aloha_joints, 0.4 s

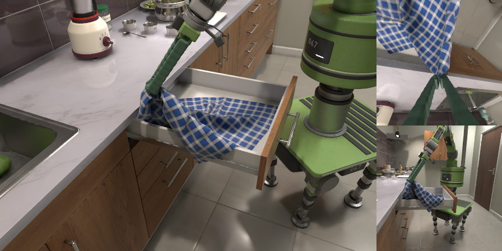R joints -14 52 80 -47 25 74, 884 105 993, 54 -18 -82, 34 94 2, 2. Torso joints 73. Camera 1032 887 1440, -24 -75 -61, -94 33 -4
[-0.248, 0.903, 1.404, -0.819, 0.437, 1.288, 0.02, 0.073]

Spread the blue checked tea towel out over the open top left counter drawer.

[-0.278, 1.008, 1.311, -1.058, 0.314, 1.379, 0.00, 0.073]
